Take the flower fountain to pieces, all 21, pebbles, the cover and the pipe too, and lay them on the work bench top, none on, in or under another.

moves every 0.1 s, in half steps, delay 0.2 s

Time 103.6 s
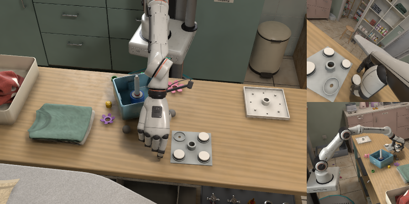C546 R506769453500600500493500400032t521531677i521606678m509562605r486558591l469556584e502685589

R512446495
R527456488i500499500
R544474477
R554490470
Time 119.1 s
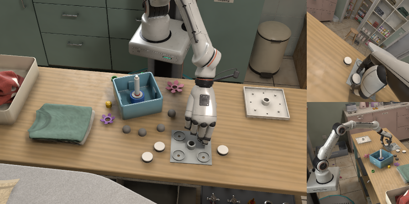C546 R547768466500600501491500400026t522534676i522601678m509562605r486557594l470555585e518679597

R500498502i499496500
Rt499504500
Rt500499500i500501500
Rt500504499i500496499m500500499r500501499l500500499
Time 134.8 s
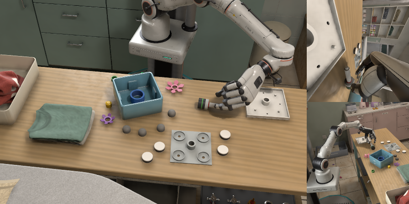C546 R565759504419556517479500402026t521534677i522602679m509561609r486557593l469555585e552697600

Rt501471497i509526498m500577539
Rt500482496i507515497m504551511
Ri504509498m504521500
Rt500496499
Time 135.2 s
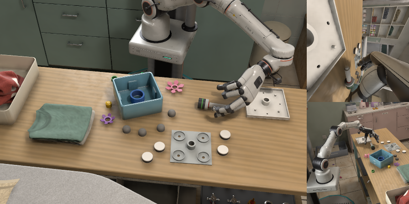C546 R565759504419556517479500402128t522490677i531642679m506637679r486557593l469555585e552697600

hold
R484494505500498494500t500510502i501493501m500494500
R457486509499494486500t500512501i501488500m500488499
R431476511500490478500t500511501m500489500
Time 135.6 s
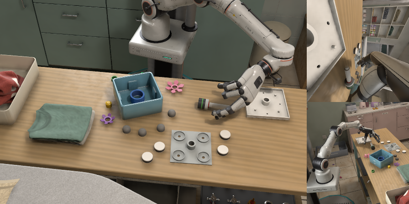C546 R565760504419556517480500402136t521485675i533647678m509649678r486557593l469555585e552697600

R419474512500488472500t500510500i500496498m500489500
R413472514500486468500t500511500i500495499m500488500
R409472516502486466500t500511500i500489500m500488500
R401470517500486466500t500510500i500488500m500488500
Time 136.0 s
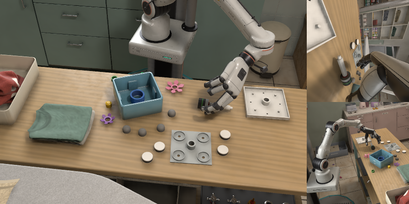C546 R551756505428568511488504401113t521500677i534635678m509634678r486557593l469555585e539679608

R395470517501486464500t500510500i500488500m500488500
R395470517501486462500t500510500i500488500m500488500
R393470514501486462500t500509500i500495500m500495500
R391470514501484462500t500502500i500495500m500496500
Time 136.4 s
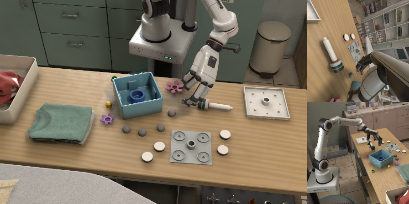C546 R530751508446584505501507400084t521514677i534619678m509618678r486557593l469555585e518663624

R401474513500486466500t500502500
R413478510500490472500t500500499i500498500
R417484510500490474500t500499500
R419490510500490474500t500502500i500499500m500499500
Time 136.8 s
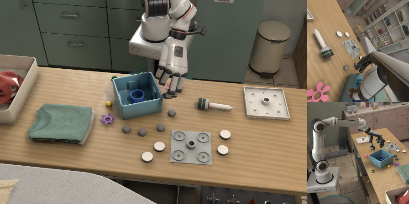C546 R510747510469595502514506401072t522519677i534613678m509612678r486557593l469555585e505657639

R417494510500490472500t500501500m499500500
R417494510502490472500t500502500m500501500
R415496510502488472500m500501500
R435496507502490478500
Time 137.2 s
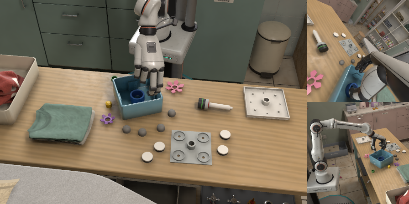C546 R494745512488599500523503403070t522520677i534612678m509612678r486557593l469555585e500656643

R472498502
R498498502
hold
hold
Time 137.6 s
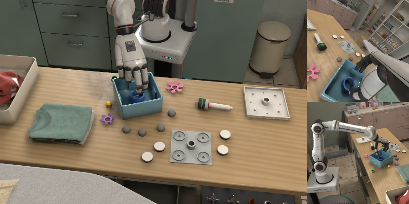C546 R483744513500600500529500404070t522521677i534612678m509612678r486557593l469555585e497657640

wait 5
R500500502
hold
hold
R500498502498500500500
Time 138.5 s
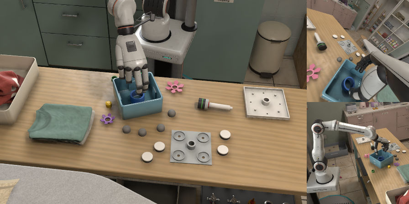C546 R484745513500600501528501404070t522521677i534612678m509612678r486557593l469555585e497657640

hold
R500504502
R498528504
R498552506
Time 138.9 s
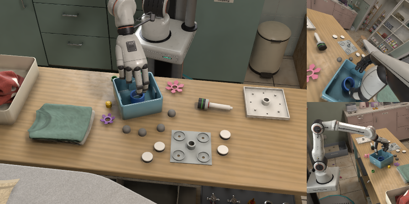C546 R484745513500600500528500404070t522521677i534612678m509612678r486557593l469555585e497657640

R498562506
R500556504t500503500i500497500m500497500
R500544502t500505500i500495500m500495500
R500530502i500495500m500495500
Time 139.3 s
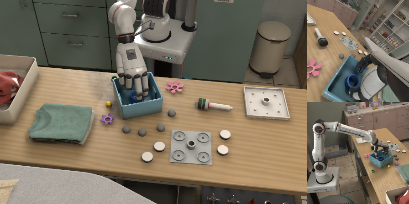C546 R484756513500600500528500404070t522521677i534612678m509612678r486557593l469555585e496657638

R500518502t500504500i500495500m500495500
Rt500504500i500495500m500495500
Rt500504500i500495500m500495500
R500500500t500499500i500495500m500501500
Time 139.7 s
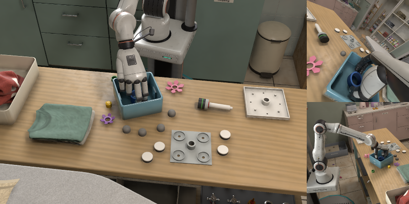C546 R483762513500600499528499404057t522526677i534605678m509604678r486557593l469555585e495657636

Ri500495500m500501500
R500502502i500495500
Rt500503500i499500500m500499500
Rt500508499i499499499m500497499r500500499l501500499
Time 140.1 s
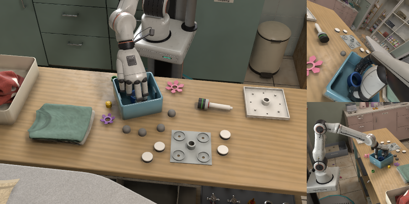C546 R483762513500600499528499404055t522525677i534600678m509602678r486557593l469555585e495658636

Rt501513498i499497499m500495499r500500496l501501496
Rt501514498i500494499m500494499
R500494502r500500496l501501496
R500472502t500513498i500493499m500493498r500500496l501501496
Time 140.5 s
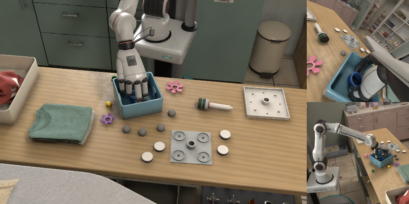C546 R483762513500600499528499404052t522527677i533600678m509602678r486557591l470556582e495658636

R500446500r500500496
R498418500r500501496l500501497
R500404502t501513498i499494499r499501496l500501497
R508414499502498500500
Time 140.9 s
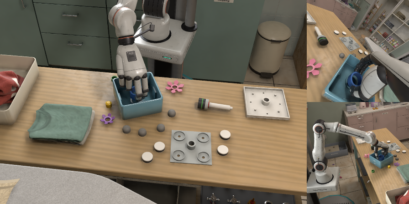C546 R484754513500600500528500404052t521527677i534599678m509601678r486558586l470557578e496657637

R516438495502496500500r499501496l500501497
R529462492502496500500
R541478489500494500500r500502498l500501497
R562498480500490500500
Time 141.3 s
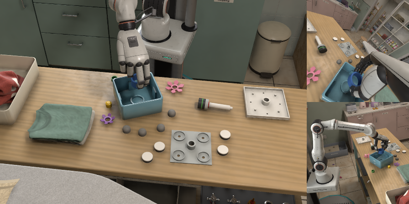C546 R486738512499600500530500405052t521527677i534599678m509601678r486559581l469559574e497656641

R580514476500488498500r500502499
R592522473500486498500
R598522471498486500500
R600522469498486500500
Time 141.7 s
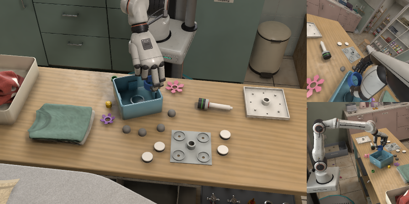C546 R501739508500600501537501407052t521527677i534599678m509601678r486560580l469559572e498657638

R598520469498484498500
R598522469498484498500
R598522469498486498500
R598522471498486498500
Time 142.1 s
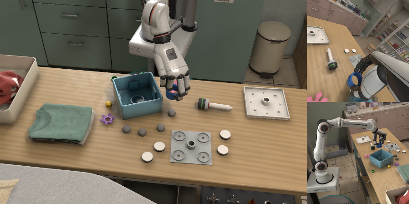C546 R522744501499600501547502412052t521527677i534599678m509601678r486561580l469559572e501659630

R596522471498486496500
R600522469496484496500
R598520469496484498500
R596520471498486498500
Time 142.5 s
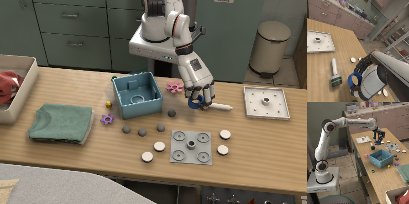C546 R544749494499600501557502418052t521527677i534599678m509601678r486561580l469559572e506663619

R594520471498486498500
R598522469496486498500
R596520469496486498500
R590520470498486496500
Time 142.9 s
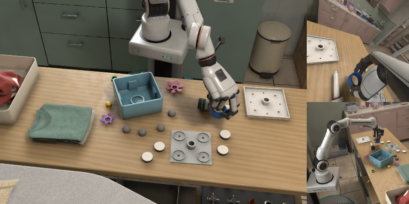C546 R565754487499600501566502425052t521527677i534599678m509601678r486561580l469559572e513670608

R578522474498488496500
R555528484498492498500
R533532492496496498500
R514530497496498496500
